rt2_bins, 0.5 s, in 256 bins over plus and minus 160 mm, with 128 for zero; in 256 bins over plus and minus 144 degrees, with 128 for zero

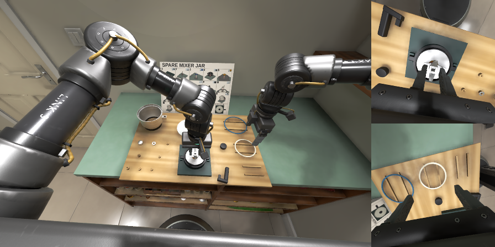R 496 -267 144, 0 0 -100, -100 -1 0, 96. L 419 -23 87, 0 0 -100, -4 100 0, 28. Base. Camera 128 4 620, 65 3 -76, 5 -100 0

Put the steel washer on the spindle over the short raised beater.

0 128 128 128 128 128 128 32 147 180 155 128 128 128 172 128 128 128
